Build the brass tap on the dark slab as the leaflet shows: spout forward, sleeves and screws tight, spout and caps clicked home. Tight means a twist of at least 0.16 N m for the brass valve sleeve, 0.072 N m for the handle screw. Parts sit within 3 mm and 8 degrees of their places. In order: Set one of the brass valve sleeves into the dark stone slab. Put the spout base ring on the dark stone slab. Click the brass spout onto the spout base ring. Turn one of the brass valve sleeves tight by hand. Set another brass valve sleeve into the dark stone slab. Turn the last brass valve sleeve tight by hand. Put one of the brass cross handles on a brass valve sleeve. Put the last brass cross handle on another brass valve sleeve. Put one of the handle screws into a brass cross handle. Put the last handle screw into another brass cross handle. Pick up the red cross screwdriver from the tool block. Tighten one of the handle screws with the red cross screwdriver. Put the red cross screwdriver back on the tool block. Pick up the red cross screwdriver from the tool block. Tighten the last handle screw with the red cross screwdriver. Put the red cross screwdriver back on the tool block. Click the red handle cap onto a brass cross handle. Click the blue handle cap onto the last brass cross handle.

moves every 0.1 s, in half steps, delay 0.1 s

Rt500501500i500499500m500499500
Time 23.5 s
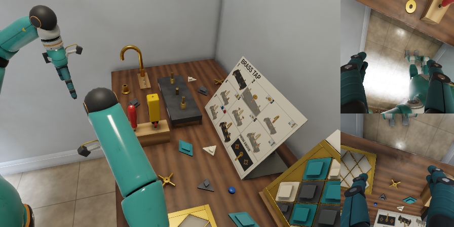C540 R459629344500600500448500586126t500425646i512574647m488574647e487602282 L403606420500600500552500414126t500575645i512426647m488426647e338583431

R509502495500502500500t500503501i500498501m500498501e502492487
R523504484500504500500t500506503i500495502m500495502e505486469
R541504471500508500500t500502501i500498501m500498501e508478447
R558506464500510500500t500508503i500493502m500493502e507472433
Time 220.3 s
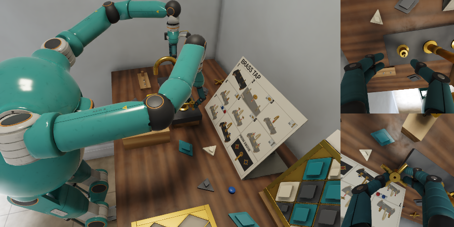C540 R516631426498600499423499564027t500477645i512522646m488520646e486587362 L501624504500600500503500400057t500538645i512463646m488464646e428572521

R474504571500478500500
R480506561500486500500
R486510548500492500500
R491512536
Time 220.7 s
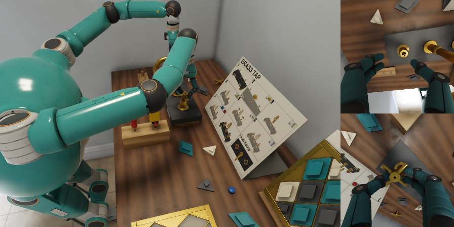C540 R510632441497600499414498552027t500477645i512521646m488520646e481586376 L501624504500600500503500400057t500538645i512463646m488464646e428572521

R495510519
hold
hold
hold
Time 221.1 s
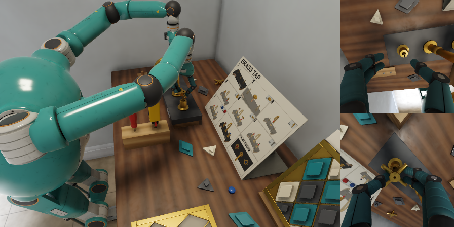C540 R510634445498600498414499551027t500477645i512521646m488520646e480587379 L501624504500600500503500400057t500538645i512463646m488464646e428572521

hold
R500502500502502499500
R500504500e504496495
R500506500500502500500
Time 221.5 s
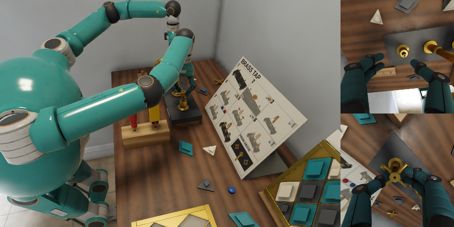C540 R510634445498600499415499552027t500477645i512521646m488520646e480587378 L501624504500600500503500400057t500538645i512463646m488464646e428572521

R500506500
R500508500499502498500
R502506499
R501504497
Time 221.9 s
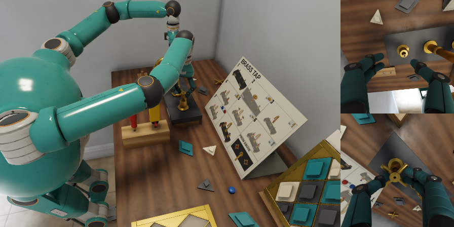C540 R510636445499600499415500553027t500477645i512521646m488520646e480587378 L501624504500600500503500400057t500538645i512463646m488464646e428572521

hold
hold
Rm500489497
hold
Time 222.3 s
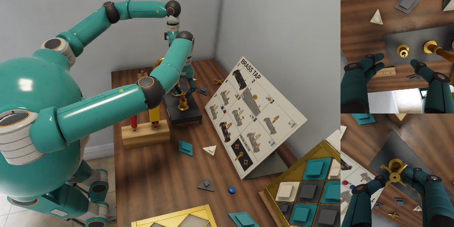C540 R510636444499600499415500553027t500477645i512521646m488520646e480587377 L501624504500600500503500400057t500538645i512463646m488464646e428572521

hold
R499500503
hold
R499502503
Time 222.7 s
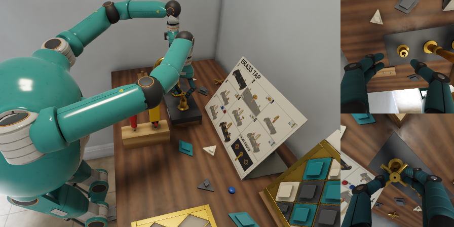C540 R510636445499600499415500553027t500477645i512521646m488520646e480588378 L501624504500600500503500400057t500538645i512463646m488464646e428572521

hold
hold
R499500498
hold
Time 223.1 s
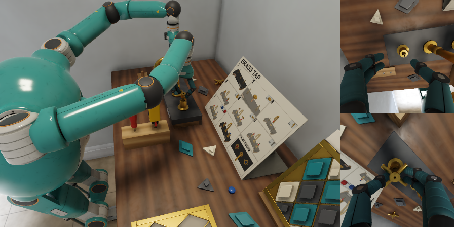C540 R510636445499600499415500553027t500477645i512521646m488520646e480588378 L501624504500600500503500400057t500538645i512463646m488464646e428572521

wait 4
R502500499
hold
R503500501
hold
hold
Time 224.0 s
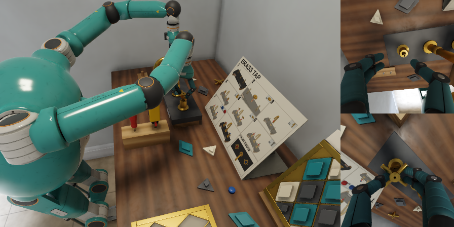C540 R510637445499600499415500553027t500477645i512521646m488520646e480588378 L501624504500600500503500400057t500538645i512463646m488464646e428572521

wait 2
R498502501
R500504500
R500504500
R500504500
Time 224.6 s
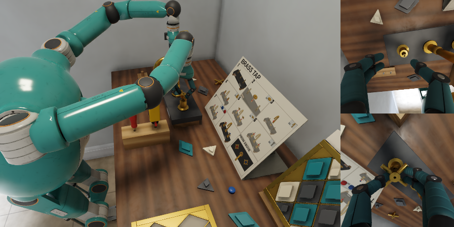C540 R510637445499600499415500553027t500477645i512521646m488520646e480588378 L501624504500600500503500400057t500538645i512463646m488464646e428572521

hold
hold
hold
R500500500
R500502500
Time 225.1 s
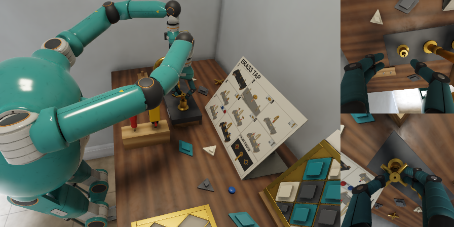C540 R510638445499600499415500553027t500477645i512522646m488520646e480588378 L501624504500600500503500400057t500538645i512463646m488464646e428572521

R500504500
R499506498
R499508498
R500508500
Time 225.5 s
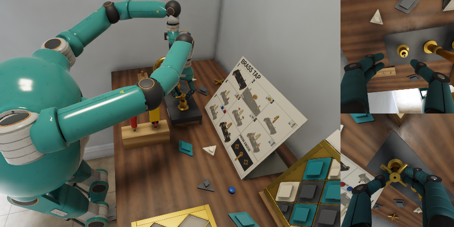C540 R510639445499600499415500553027t500477645i512522646m488520646e480589377 L501624504500600500503500400057t500538645i512463646m488464646e428572521

R500506500
hold
R500500500
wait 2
R498502501
R498504501
R500504500
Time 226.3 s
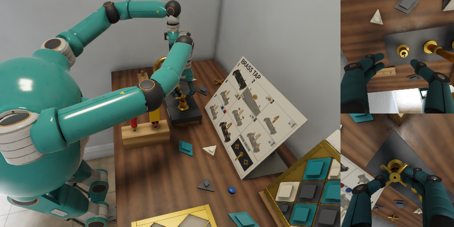C540 R510640445499600499415500553026t500477645i512521646m488520646e480590377 L501624504500600500503500400057t500538645i512463646m488464646e428572521

R500506500
R500508500
hold
hold
R500504500t500508498i500494499m500494499 L504500502500494500500
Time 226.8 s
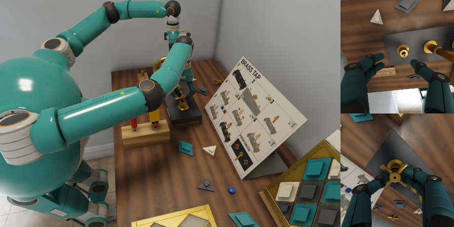C540 R510640445499600499415500553026t500477645i512521646m488520646e480590377 L501624504500600500503500400057t500538645i512463646m488464646e428572521

R500498500t500499500i500499500m500499500 L508500505500486500500
R501484502t500498500i500501500m500501500 L512500505500478500500
R501468502t500500499 L514502504500474500500
R500452500t500500499i500501500m500501500 L516502504500470500500
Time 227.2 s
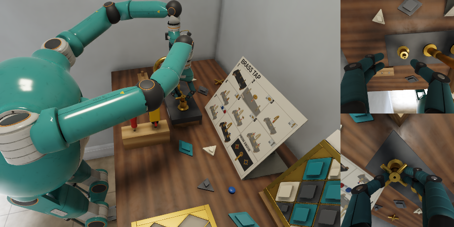C540 R510638445499600499415500553030t500475645i512523646m488521647e480588378 L503624505500600500515500401057t500538645i512463646m488464646e430573520

R502444496t500501500 L519504505500466500500
R505444485500504500500t500491501i500510500m500512500 L519504505500464500500
R508448470502510499500t500494501i500507500m500509500 L518504503500466500500
R512456449502512499500t500488500i500513500m500514499 L518502503500466500500
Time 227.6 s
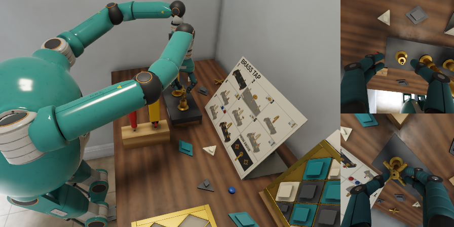C540 R510627443499600499416500555039t500471645i512527647m488527647e481582376 L507625506500600500539500408057t500538645i512463646m488464646e434573517

R515462435502512499500t500497500i500503500m500503500e525482432 L520500502502464499500
R515474431500512500500t500494500i500506500m500505500 L518500503502464499500
R513484432500514500500m500503500e519488431 L516502504500466500500
R510488431501516502500e516484428 L516504507500466500500
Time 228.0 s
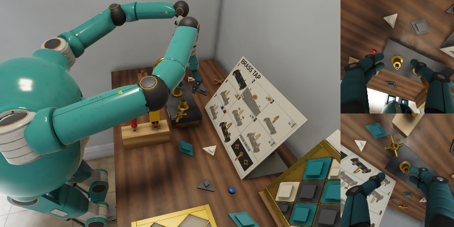C540 R513619429500600500422500562054t500464645i512535647m488535647e486579360 L511625506500600500562500422057t500538645i512463646m488464646e437574514

R508488430500516500500e511476428 L519502505500466500500
R504488428498518501500 L521500504500466500500
R503492426499518503500t500499500i500501500m500501500 L518504503500466500500
R503488426501516502500 L518500503501468497500
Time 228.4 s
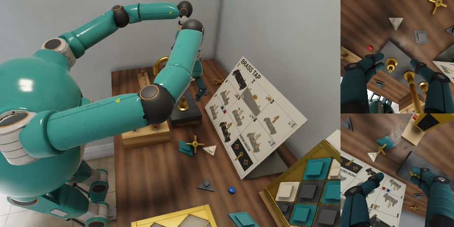C540 R515617414500600500431500572058t500462646i512537647m488537647e488577344 L515626508499600500581500441057t500538645i512463646m488464646e441575511

R500494426498516501500e497492428 L515502503502472499500
R496498430498516501500e492478431 L511502503500478500500e511496487
R494498439500514500500 L509502504500484500500
R494498450500512500500 L504500502500490500500
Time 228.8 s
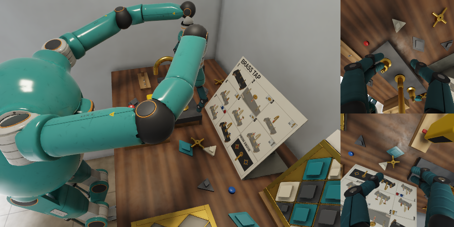C540 R515616398500600500440500580059t500461645i512538646m488538647e486574329 L518626508500600500591500458057t500538645i512463646m488464646e444574508

R495502464498508501500
R498500480e493494481
R499498494
hold
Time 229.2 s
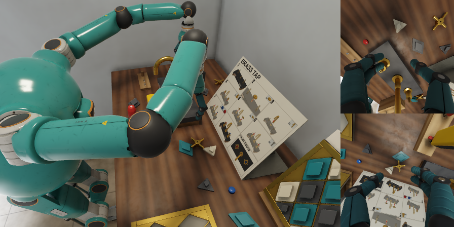C540 R514615391500600500444500583059t500461645i512538646m488538647e485573324 L518626508500600500592500460057t500538645i512463646m488464646e444574508

hold
hold
hold
hold
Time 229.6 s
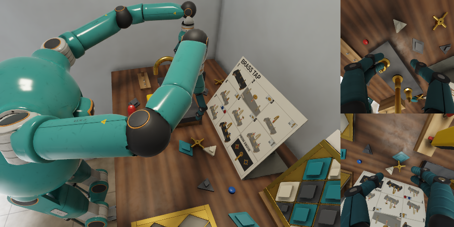C540 R514615391500600500444500583059t500461645i512538646m488538647e485573324 L518626508500600500592500460057t500538645i512463646m488464646e444574508

L500498500
hold
hold
hold
R506510506500508500500
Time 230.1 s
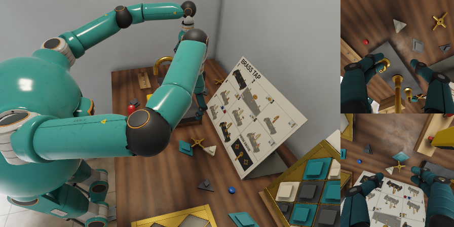C540 R514615391500600500444500583059t500461645i512538646m488538647e485573324 L518626508500600500592500460057t500538645i512463646m488464646e444574508

R512520512500516500500t500501500i500499500m500499500
R519534517500522500500
R524542521500528500500
R525550522500532500500t500504500i500497500m500497500
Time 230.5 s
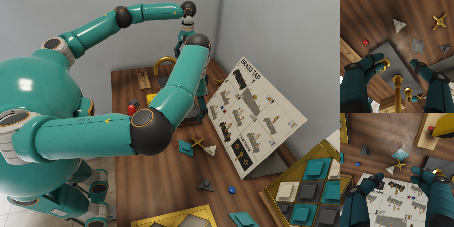C540 R517622395499600500458500591058t500462646i512537647m488537647e487576328 L518626508500600500592500460057t500538645i512463646m488464646e444574508

R526556524502536499500t500501500i500499500m500499500
R522560522500538500500t500504500i500497500m500497500
R516558519500536500500t500501500i500499500m500499500
R512560516500536500500t500500499e505522513
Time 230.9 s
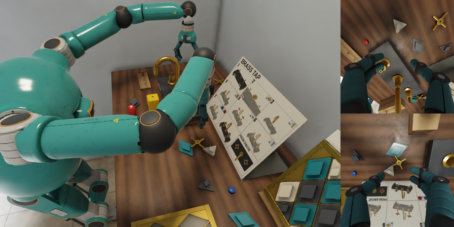C540 R522635400499600500484500599053t500465646i512535647m488535647e488583333 L518626508500600500592500460057t500538645i512463646m488464646e444574508

R510562513501536497500t500499500
R508566509501528497500
R506564506502518499500t500501500i500499500m500499500
R504568502500512500500t500501500
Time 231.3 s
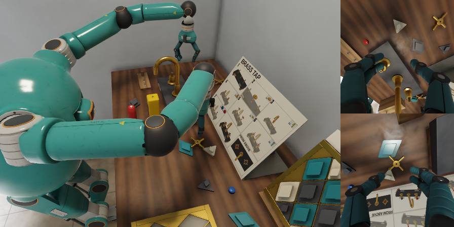C540 R524649402500600500505500600054t500464645i512535647m488535647e489589335 L518626509500600500592500460057t500538645i512463646m488464646e444574508

R503562498500510500500
R502548499500508500500
R500536500500506500500
R498520501
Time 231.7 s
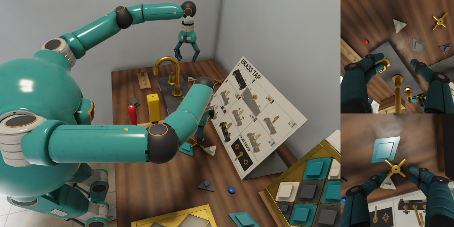C540 R524660402499600500512500599052t500465645i512534647m488534647e490595336 L518626508500600500592500460057t500538645i512463646m488464646e444574508

hold
R500500500
hold
Rt500501500i500499500m500499500
R500508500
R498516501
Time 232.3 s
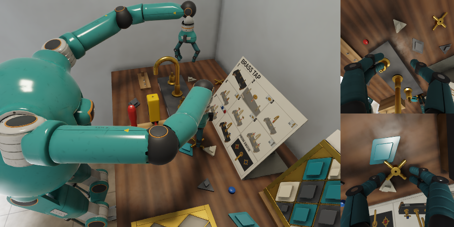C540 R524662402500600500512500599051t500465645i512534647m488534647e489596336 L518626508500600500592500460057t500538645i512463646m488464646e444574508

R498520501
R497518499t500501500i500499500m500499500
R497518499e498502501
R497516499
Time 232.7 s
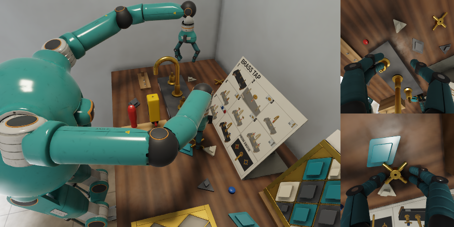C540 R524666402499600500512500599050t500466645i512533647m488533647e489598336 L518626508500600500592500460057t500538645i512463646m488464646e444574508

R498508501
R498506501
hold
Rt500504500i500496500m500496500
Rt500505500i500495500m500495500
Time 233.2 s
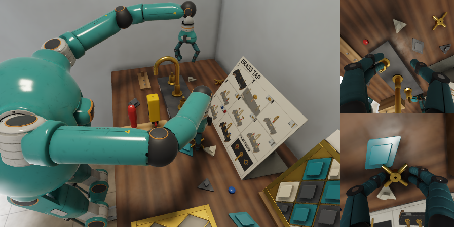C540 R523667402500600500512500599049t500466645i512533647m488533647e489598336 L518626508500600500592500460057t500538645i512463646m488464646e444574508

Rt500505500i500495500m500495500
Rt500505500i500495500m500495500
Rt500505500i500495500m500495500
Rt500505500i500495500m500495500
